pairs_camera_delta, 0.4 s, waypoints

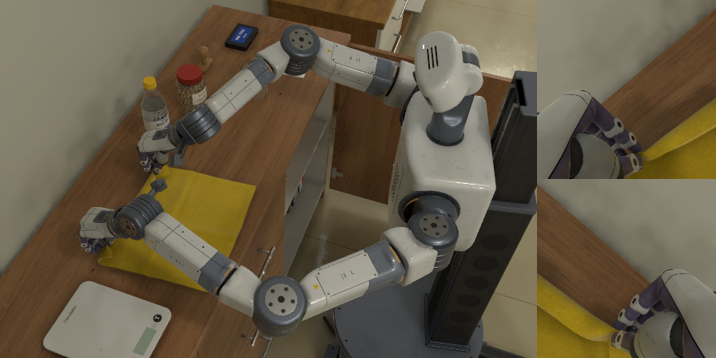R -286 -25 1544, -16 61 77, -95 -30 4, 0, tips 15 39 125, 21 53 126, 4 50 126, -13 47 122, -28 49 109. L -368 135 1404, -15 60 79, 89 43 -15, 0, tips 16 -36 125, 22 -51 126, 3 -46 124, -13 -47 122, -28 -49 109. Base. Camera 1987, 0 -66 -75

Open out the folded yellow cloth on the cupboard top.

R: position x=-8 y=+9 z=+16 rotation rx=-0.1 ry=-0.2 rz=+0.2 thumb thumb_x=+4 thumb_y=+37 thumb_z=-19 index index_x=-1 index_y=-21 index_z=-10 middle middle_x=+1 middle_y=-12 middle_z=-7 ring ring_x=+0 ring_y=+0 ring_z=+0 little little_x=+0 little_y=+0 little_z=+0 | L: position x=-8 y=+8 z=+15 rotation rx=-0.1 ry=-0.2 rz=+0.1 thumb thumb_x=+4 thumb_y=-36 thumb_z=-18 index index_x=-3 index_y=+21 index_z=-10 middle middle_x=+1 middle_y=+5 middle_z=-3 ring ring_x=+0 ring_y=+0 ring_z=+0 little little_x=+0 little_y=+0 little_z=+0 | base forward=+0 left=+0 turn_left=+0.0
